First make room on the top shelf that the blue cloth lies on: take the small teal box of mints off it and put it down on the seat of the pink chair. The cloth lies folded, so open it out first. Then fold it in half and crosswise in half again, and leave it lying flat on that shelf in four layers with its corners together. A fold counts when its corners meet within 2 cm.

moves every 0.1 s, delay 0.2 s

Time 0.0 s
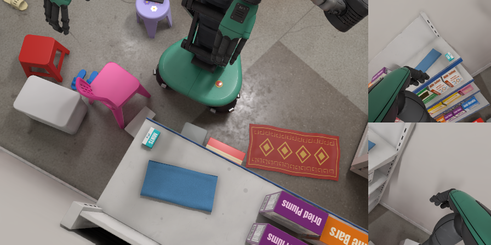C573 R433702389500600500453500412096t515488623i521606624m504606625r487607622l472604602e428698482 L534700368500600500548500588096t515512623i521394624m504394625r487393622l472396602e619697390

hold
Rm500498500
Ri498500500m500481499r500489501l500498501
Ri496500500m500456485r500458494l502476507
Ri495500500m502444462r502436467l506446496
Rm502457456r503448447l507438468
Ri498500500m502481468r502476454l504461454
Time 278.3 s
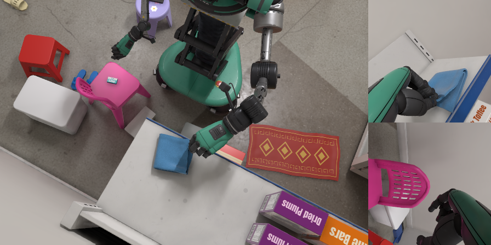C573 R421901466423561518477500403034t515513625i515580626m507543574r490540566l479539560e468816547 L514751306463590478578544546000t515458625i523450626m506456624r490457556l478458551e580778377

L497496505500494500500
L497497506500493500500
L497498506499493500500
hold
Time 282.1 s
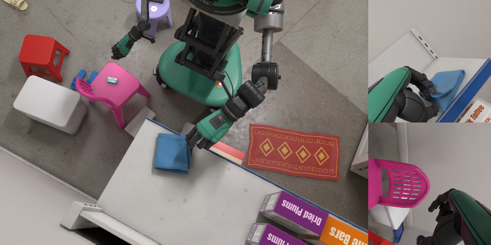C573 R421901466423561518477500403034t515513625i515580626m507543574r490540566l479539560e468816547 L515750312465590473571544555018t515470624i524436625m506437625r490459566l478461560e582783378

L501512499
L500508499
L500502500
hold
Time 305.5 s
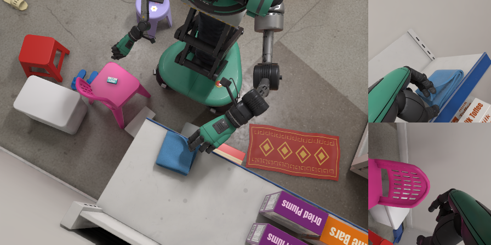C573 R421901466423561518477500403034t515513625i515580626m507543574r490540566l479539560e468816547 L516754310461588474574547549024t515473624i523435625m506434625r490460566l478460558e584786378

hold
L501499501t500499500
L502499501
L502499501l501501501
L502498502
L503498502
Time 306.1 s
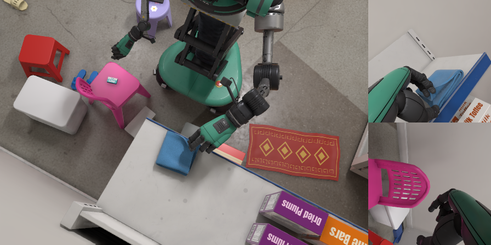C573 R421901466423561518477500403034t515513625i515580626m507543574r490540566l479539560e468816547 L517754310461588474574547549022t515472624i523435625m506434625r490460566l478460559e585786378

L503498502
hold
L501499501
hold
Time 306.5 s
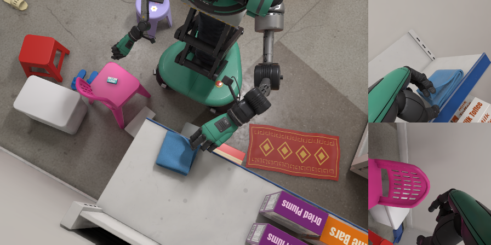C573 R421901466423561518477500403034t515513625i515580626m507543574r490540566l479539560e468816547 L518753311461588474573547549022t515472624i523435625m506434625r490460566l479461560e585786378

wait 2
Li498510498
hold
Li498510498
Li499510497
hold
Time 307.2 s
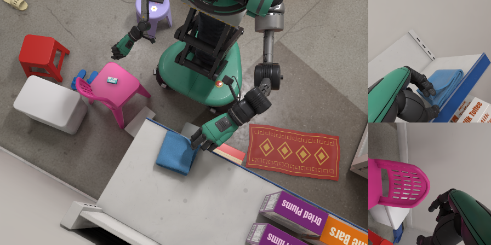C573 R421901466423561518477500403034t515513625i515580626m507543574r490540566l479539560e468816547 L518753311461588474574547549019t515472624i522442624m506434625r490460566l479461560e585786378

hold
hold
hold
hold
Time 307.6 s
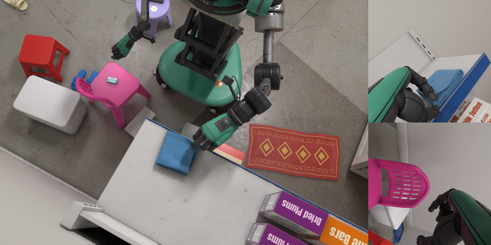C573 R421901466423561518477500403034t515513625i515580626m507543574r490540566l479539560e468816547 L518753311461588474574547549014t515472624i521452621m506434625r490460566l479461560e585786378

L502500501
L503501502
L504501503
L504501504
L504501505
L504502504
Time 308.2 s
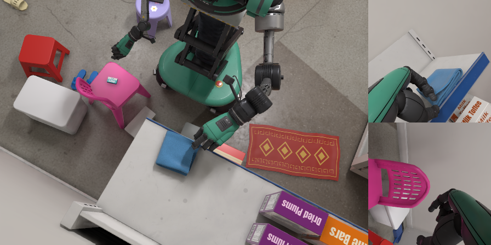C573 R421901466423561518477500403034t515513625i515580626m507543574r490540566l479539560e468816547 L519754312461588474574547549014t515472624i521452621m506434625r490460566l479461560e586787379

L505501504
L505501504
L504501503
L502501502
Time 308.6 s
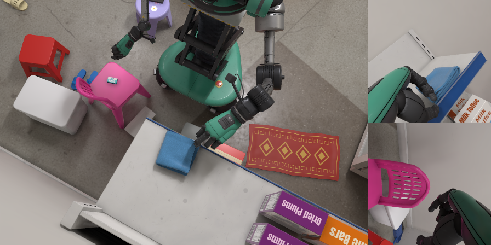C573 R421901466423561518477500403034t515513625i515580626m507543574r490540566l479539560e468816547 L521754313461588474573547549014t515472624i521452621m506434625r490460566l479461560e588789379

hold
hold
hold
L503498504
L506496507
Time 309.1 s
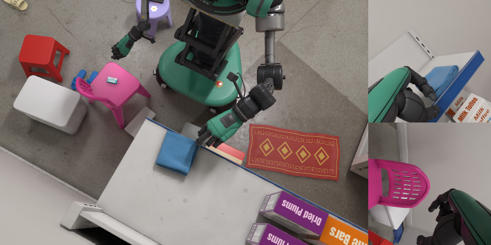C573 R421901466423561518477500403034t515513625i515580626m507543574r490540566l479539560e468816547 L522755314461588474573547549014t515472624i521452621m506434625r490460566l479461560e589790380

L504492507
L500488507
L496485506
L495484505
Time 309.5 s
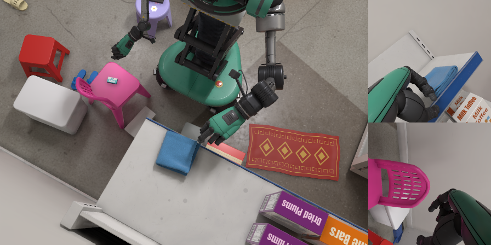C573 R421901466423561518477500403034t515513625i515580626m507543574r490540566l479539560e468816547 L523753317461588474573547549014t515472624i521452621m506434625r490460566l479461560e589789379

L496490503
L499496501
hold
hold
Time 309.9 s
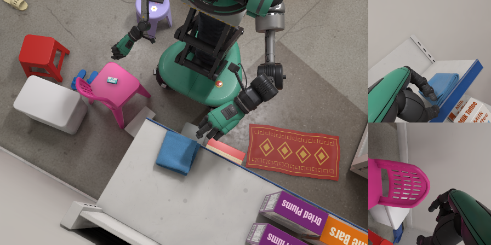C573 R421901466423561518477500403034t515513625i515580626m507543574r490540566l479539560e468816547 L522748318461588474574547549014t515472624i521452621m506434625r490460566l479461560e588786378

L492498493500496500500t500501500i502485504m500499500
L483496485501492499500t500503500i503480504m500497500
L477496481502490498500i503481503
L476497480501491498500
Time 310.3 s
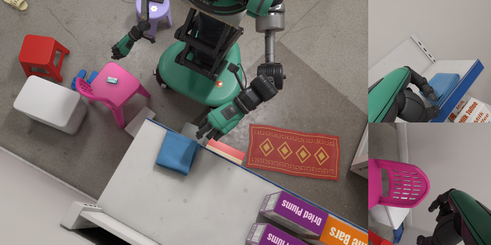C573 R421901466423561518477500403034t515513625i515580626m507543574r490540566l479539560e468816547 L521747317461588473572547551015t515472624i521450622m506434625r490460566l479461560e587785378

L477499482500494499500i500497500
L478501483
L479502484
L479502484
